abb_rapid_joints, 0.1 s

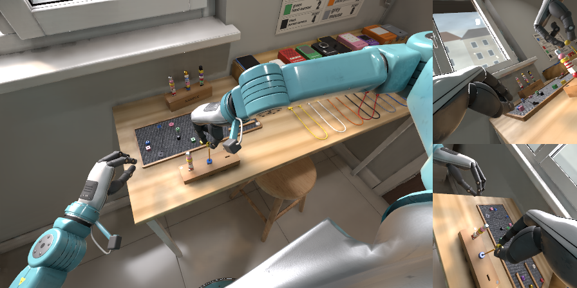R joints 86 60 -88 136 45 -66 58, 447 -171 117, 1 0 -100, 91 41 1, 2, tips 15 34 125, 16 57 126, 6 44 65. L joints 23 29 -43 102 -41 1 81, 519 22 55, 50 -64 -59, -54 30 -78, 2, tips 15 -38 124, 21 -55 125, 4 -56 125. Torso joints 227. Base. Camera 167 -36 522, 52 -29 -80, -49 -87 0
T_ROB_R: MoveAbsJ [85.8,60.4,-87.5,135.6,45.4,-65.9,58.4], vmax, fine, tool0;
T_ROB_R: g_MoveTo 1.8;
T_ROB_R: Set_thumb [15.1,33.7,124.7];
T_ROB_R: Set_index [15.8,57.1,126.0];
T_ROB_R: Set_middle [6.3,44.0,64.6];
T_ROB_L: MoveAbsJ [22.5,28.8,-43.0,101.9,-41.0,0.7,80.9], vmax, fine, tool0;
T_ROB_L: g_MoveTo 2.4;
T_ROB_L: Set_thumb [14.8,-38.1,124.2];
T_ROB_L: Set_index [21.0,-55.3,125.3];
T_ROB_L: Set_middle [4.2,-55.6,125.4];
Set_torso [227.3];
Set_base [0.0,0.0,0.0];

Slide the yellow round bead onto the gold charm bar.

T_ROB_R: MoveAbsJ [85.7,60.1,-87.5,135.3,46.0,-65.6,58.1], vmax, fine, tool0;
T_ROB_R: g_MoveTo 0.0;
T_ROB_R: Set_thumb [15.9,40.8,122.8];
T_ROB_R: Set_index [16.7,50.0,123.6];
T_ROB_R: Set_middle [6.2,43.9,65.1];
T_ROB_L: MoveAbsJ [22.5,28.8,-43.0,101.9,-41.0,0.7,80.8], vmax, fine, tool0;
T_ROB_L: g_MoveTo 2.3;
T_ROB_L: Set_thumb [14.6,-38.5,124.3];
T_ROB_L: Set_index [21.0,-55.5,125.4];
T_ROB_L: Set_middle [4.3,-55.9,124.9];
Set_base [0.1,-0.2,0.0];
